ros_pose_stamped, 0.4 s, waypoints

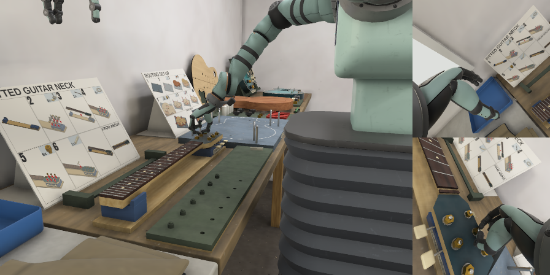R 489 -327 50, 0 0 -100, 89 45 0, 0, tips 12 29 89, 16 46 92, 5 38 54. L 501 253 390, 0 0 -100, -100 0 0, 70, tips 12 2 105, 18 -80 105, 3 -81 105. Base. Camera 77 774 329, 32 -92 -24, -94 -33 0
right_pose: {position: {x: 0.4894, y: -0.3269, z: 0.0501}, orientation: {x: 0.524, y: 0.852, z: 0.001, w: 0.001}}
right_gripper: {position: 0.0000}
right_thumb: {thumb_x: 0.0118, thumb_y: 0.0295, thumb_z: 0.0890}
right_index: {index_x: 0.0160, index_y: 0.0457, index_z: 0.0916}
right_middle: {middle_x: 0.0054, middle_y: 0.0379, middle_z: 0.0535}
left_pose: {position: {x: 0.5010, y: 0.2534, z: 0.3895}, orientation: {x: -0.706, y: 0.708, z: -0.002, w: 0.001}}
left_gripper: {position: 0.0698}
left_thumb: {thumb_x: 0.0122, thumb_y: 0.0020, thumb_z: 0.1048}
left_index: {index_x: 0.0175, index_y: -0.0802, index_z: 0.1053}
left_middle: {middle_x: 0.0034, middle_y: -0.0806, middle_z: 0.1054}
base: {forward: 0.0000, left: 0.0000, turn_left: 0.000}

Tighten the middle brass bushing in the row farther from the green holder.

right_pose: {position: {x: 0.4888, y: -0.3257, z: 0.0478}, orientation: {x: 0.525, y: 0.851, z: 0.000, w: 0.001}}
right_gripper: {position: 0.0089}
right_thumb: {thumb_x: 0.0117, thumb_y: 0.0225, thumb_z: 0.0903}
right_index: {index_x: 0.0148, index_y: 0.0513, index_z: 0.0915}
right_middle: {middle_x: 0.0054, middle_y: 0.0380, middle_z: 0.0536}
left_pose: {position: {x: 0.5013, y: 0.2537, z: 0.3893}, orientation: {x: -0.706, y: 0.708, z: -0.002, w: 0.001}}
left_thumb: {thumb_x: 0.0123, thumb_y: 0.0020, thumb_z: 0.1048}
left_index: {index_x: 0.0175, index_y: -0.0803, index_z: 0.1053}
left_middle: {middle_x: 0.0034, middle_y: -0.0808, middle_z: 0.1054}
